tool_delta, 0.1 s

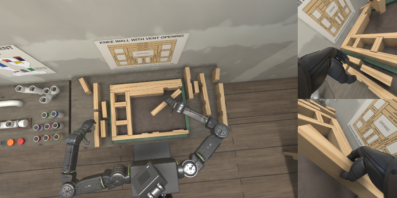R 131 1274 235, -4 100 4, -67 -6 74, 32, tips 12 16 104, 18 60 105, 3 60 105, -11 60 103, -24 60 92. L -423 1211 37, 1 100 0, -40 0 -92, 48, tips 13 -9 104, 18 -70 105, 3 -69 105, -10 -70 102, -23 -72 92. Base. Camera 1460, 0 98 20, 100 0 0

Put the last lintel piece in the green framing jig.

R509530499496498523485t501537485i500480494m501489496r500495499l500498500 L500500500500500500501t500500500i500500500m500499500r500499500 B500500500
